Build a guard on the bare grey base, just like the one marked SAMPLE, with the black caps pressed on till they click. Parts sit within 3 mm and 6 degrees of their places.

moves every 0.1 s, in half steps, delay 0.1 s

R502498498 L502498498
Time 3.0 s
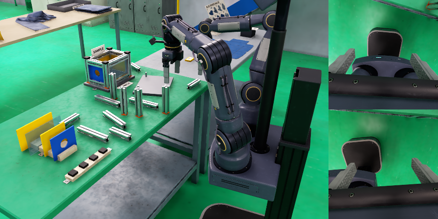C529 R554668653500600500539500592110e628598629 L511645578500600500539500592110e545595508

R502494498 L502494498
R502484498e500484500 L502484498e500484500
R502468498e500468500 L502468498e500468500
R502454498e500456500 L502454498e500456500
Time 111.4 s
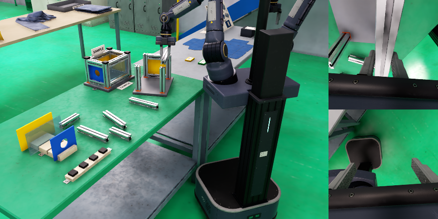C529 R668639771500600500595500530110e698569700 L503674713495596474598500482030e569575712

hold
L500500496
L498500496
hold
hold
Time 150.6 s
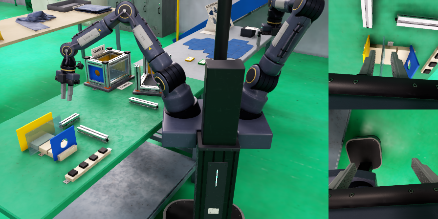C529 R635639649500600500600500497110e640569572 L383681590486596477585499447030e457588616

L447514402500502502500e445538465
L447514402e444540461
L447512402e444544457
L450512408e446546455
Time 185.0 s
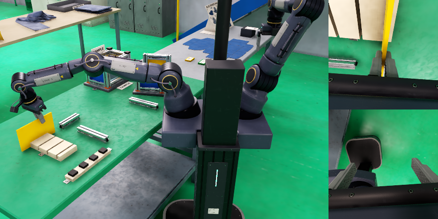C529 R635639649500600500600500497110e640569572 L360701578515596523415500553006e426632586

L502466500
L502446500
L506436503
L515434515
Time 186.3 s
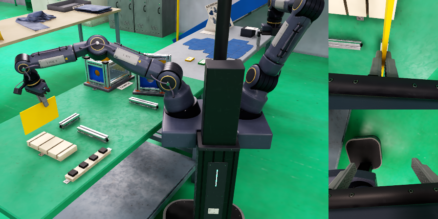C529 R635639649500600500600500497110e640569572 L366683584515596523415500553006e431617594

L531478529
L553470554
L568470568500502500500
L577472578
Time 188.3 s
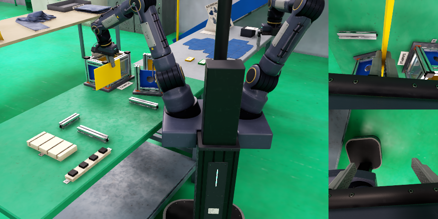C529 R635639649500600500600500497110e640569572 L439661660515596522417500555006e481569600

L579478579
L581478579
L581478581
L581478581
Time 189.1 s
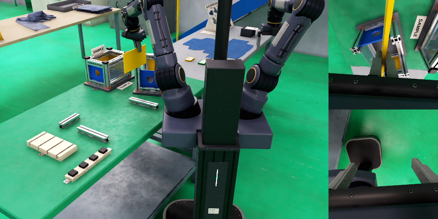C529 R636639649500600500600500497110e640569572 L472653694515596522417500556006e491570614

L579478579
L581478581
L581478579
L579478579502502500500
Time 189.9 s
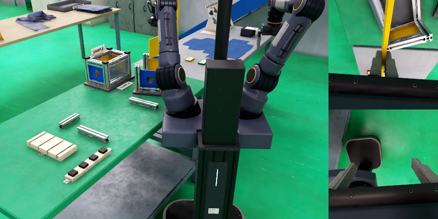C529 R636639649500600500600500497110e640569571 L504646728515596522418500557006e508583639

L528522528
L511516509
L502506500
hold
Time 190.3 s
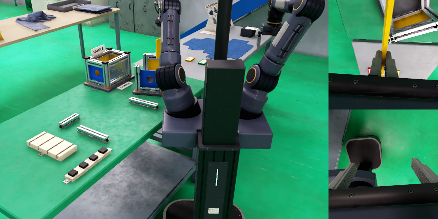C529 R636639649500600500600500497110e640569571 L510649734516596522418500557006e510586643

hold
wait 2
L498498496
L495498494
hold
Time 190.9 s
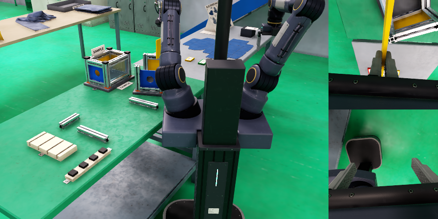C529 R636639649500600500600500497110e640569571 L510650734516596523418500557006e510586643

hold
hold
B500500501
B504496508
B512489522
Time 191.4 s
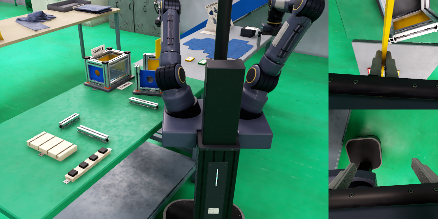C529 R636639649500600500600500497110e641569572 L509650734515596523418500557006e510586643

B522481539
B530475553
B537471565
B540468571
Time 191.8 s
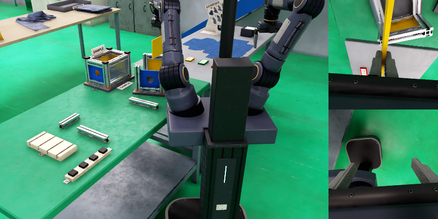C529 R634639664500600500600500507110e647569587 L500650735513596524413500549006e509586645

B542467573
B541468572
B537471565
B531475555
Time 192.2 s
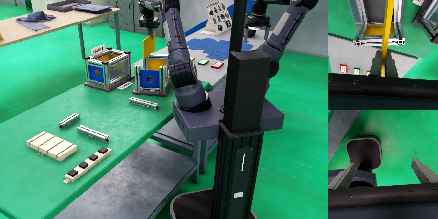C529 R627639694500600500596500527110e654569621 L481650737508596526405500530006e508586650

B522481540
B513489524
hold
hold
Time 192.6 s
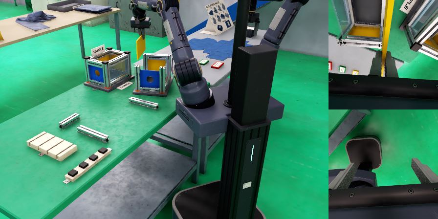C529 R619639711500600500592500538110e655569642 L469650736505596527402500518006e507585653

hold
hold
hold
L502486502
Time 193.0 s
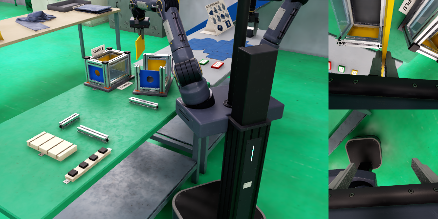C529 R618639711500600500592500539110e655569643 L468649735505596527402500518006e506586653

L504478504
L504502504
L504536504
L502546502
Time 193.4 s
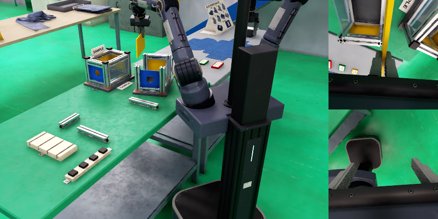C529 R618639711500600500592500539110e655569643 L469649737505596527402500518006e507587654

L500532500
L500516496
L502504496
hold
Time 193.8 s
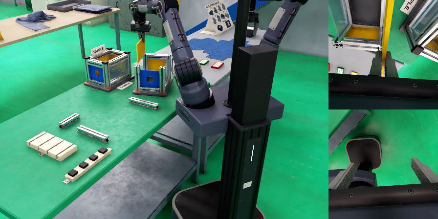C529 R618639711500600500592500539110e655569643 L469656737505596527402500518006e506587655

hold
L500502496
L501506494
L501512494
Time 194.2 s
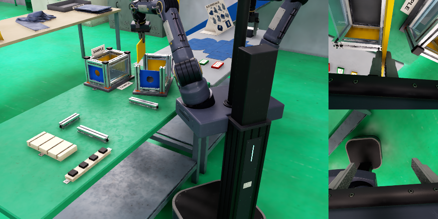C529 R618639711500600500592500539110e655569643 L469656737505596527402500518006e507587655

L502514496
L500518498
L500520498
L500532498
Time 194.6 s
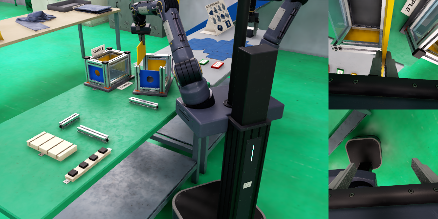C529 R618639711500600500592500539110e655569643 L469659737505596527402500518006e506587655

L502548496
L500566496
L500576498
L500580498
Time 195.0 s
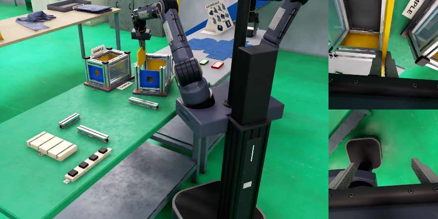C529 R618639711500600500592500539110e655569643 L470669737505596527402500518006e506589657

L502578498
L502566496
L500548498
L500534496
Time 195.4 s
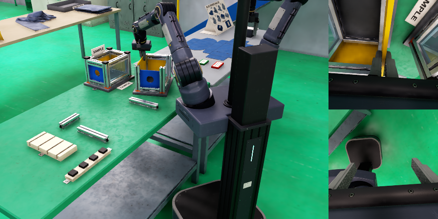C529 R618639711500600500592500539110e655569643 L470686737505596527402500518006e504595662

L500524496
L500516498
L502514498
L502508498
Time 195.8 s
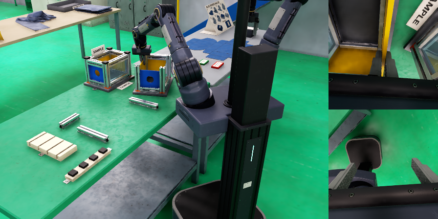C529 R618639711500600500592500539110e655569643 L469692737505596527402500518006e503597663

hold
hold
L500504498500500498514
hold
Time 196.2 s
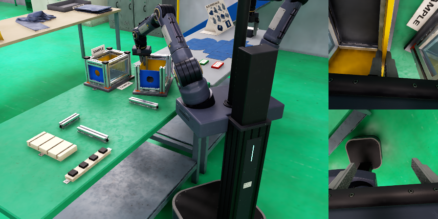C529 R618639711500600500592500539110e655569643 L469692737504596527402500518006e503597663

hold
hold
hold
hold
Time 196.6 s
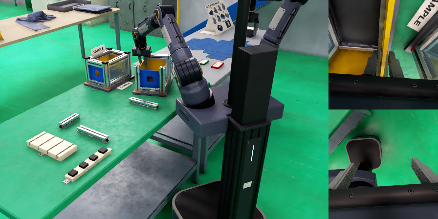C529 R618639711500600500592500539110e655569643 L470693737505596527402500518020e503598663

hold
hold
L500478498
L500454498500500500532
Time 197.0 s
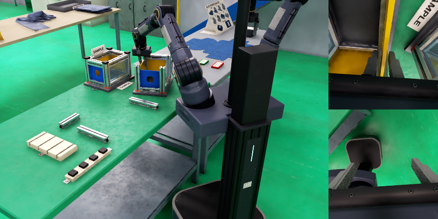C529 R618639711500600500592500539110e655569643 L470693737505596527402500518020e503598663

L500434498
L495434492
L471454470500502500500
L443482445
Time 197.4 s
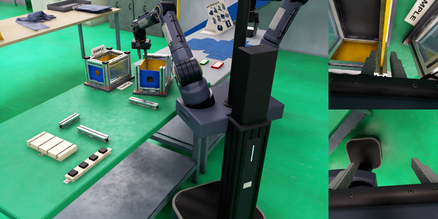C529 R619639711500600500592500539110e655569643 L468680735505596527402500518041e503592658

L423506426500504500500
L419518423500506500500
L419522423498508500500
L419522423498510500500
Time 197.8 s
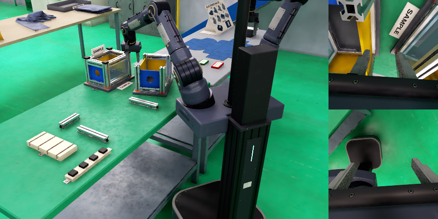C529 R618639711500600500592500539110e655569643 L453682722506596527402500521052e496590653

L421522421498510502500
L423522418498508500500
L425520418498508500500
L424520416498508500500
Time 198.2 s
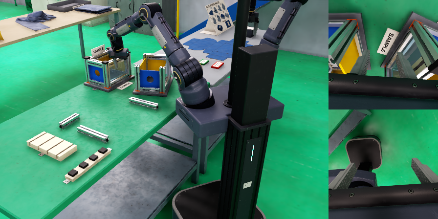C529 R618639711500600500592500539110e655569643 L435687704508597525404500528052e484593646

L428522414498508502500
L432522414498508502500
L432522410498510500500
L436522409498510500500
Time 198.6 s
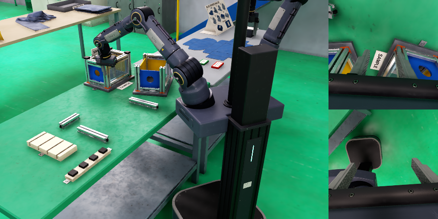C529 R618639711500600500592500539110e655569643 L420692686508597523406500534052e475596639

L438524405498508500500
L440522407500508502500
L441522403498508502500
L445520402498508500500
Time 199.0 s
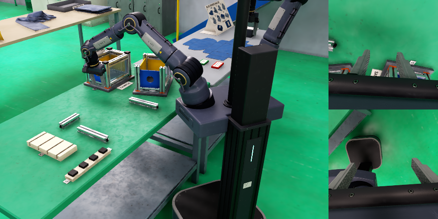C529 R618639711500600500592500539110e655569643 L409696669509597522408500540052e468600634

L449522400498508500500
L451522400498508502500
L453522400498508502500
L455520398498508502500
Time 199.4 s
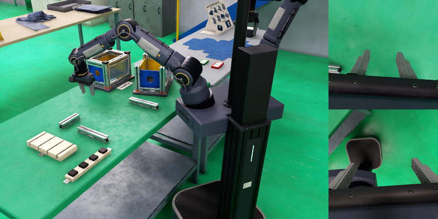C529 R618639711500600500592500539110e655569643 L398701649510598520411500545052e461606626

L457520397498510500500
L457522397500508500500
L458522405500506500500
L462524411498504502500
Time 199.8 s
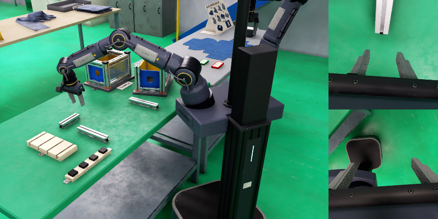C529 R618639711500600500592500539110e655569643 L389706628511598519414500550052e454614616

L474524436
L486524459
L494516482
hold
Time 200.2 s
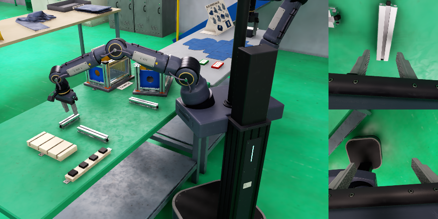C529 R618639711500600500592500539110e655569643 L383711616511598518414500551052e450623610

hold
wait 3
L504496500
hold
hold
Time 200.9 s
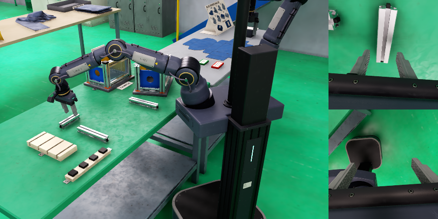C529 R618639711500600500592500539110e655569643 L383712616511598518414500551052e449624609

hold
L502510498502502500500
L500522496
L500534496
L500534496
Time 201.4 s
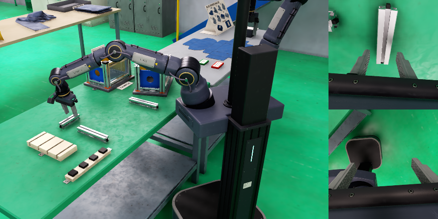C529 R618639711500600500592500539110e655569643 L383714616511598518415500552052e449626609

L504532498
L502522498
L502510500
hold
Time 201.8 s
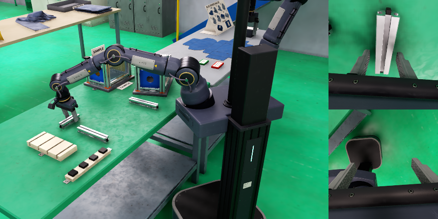C529 R618639711500600500592500539110e655569643 L383721616511598518415500552052e448631608

hold
L502496498500500500468
hold
hold
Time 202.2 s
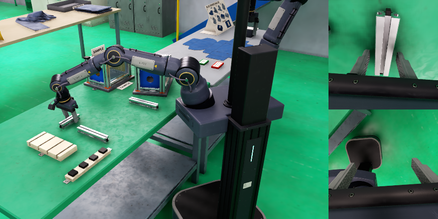C529 R618639711500600500592500539110e655569643 L383721616511598518415500552046e447631608

hold
hold
hold
L502494500
L504482500
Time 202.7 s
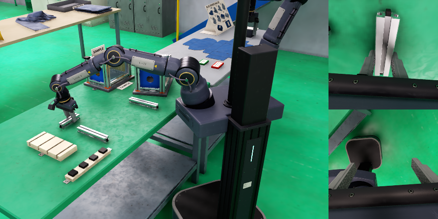C529 R618639711500600500592500539110e655569643 L383721616511598518415500552030e447631608

L506464503500502500500
L519446512500504500500
L532440523500506500500
L543442532500510500500
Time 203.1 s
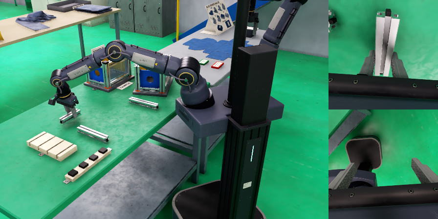C529 R618639711500600500592500539110e655569643 L386712618511598518416500554030e450621610

L549452536500514500500
L543466528500514500500
L532478519500510500500
L517488511500506500500
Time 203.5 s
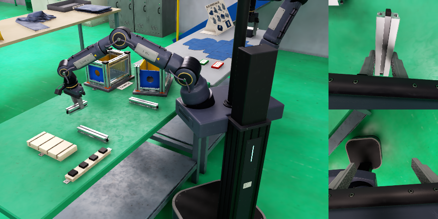C529 R618639711500600500592500539110e655569643 L394706624513598517421500561030e455611613

hold
hold
hold
L517490511500506500500
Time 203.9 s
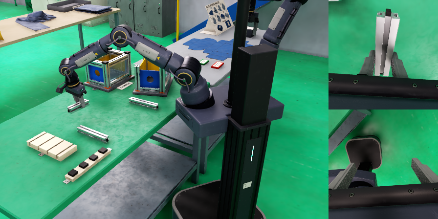C529 R618639711500600500592500539110e655569643 L395705625513598517422500562030e456609614

L536480525500512500500
L558470543500520500500
L573468554500526500500
L582466563500530500500
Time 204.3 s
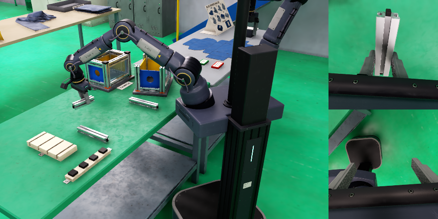C529 R618639711500600500592500539110e655569643 L403701631515598515428500570030e459604616

L584466565500530500500
L588464567500532500500
L586466565500530498500
L586466567500530498500
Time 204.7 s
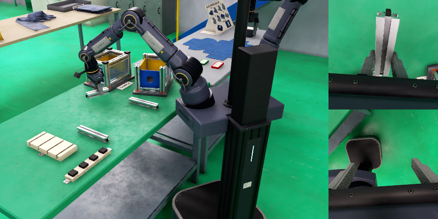C529 R618639711500600500592500539110e655569643 L420695645517598512445500584030e469592619

L586466567500530500500
L586466565500530500500
L588466565500532500500
L586466565500532500500
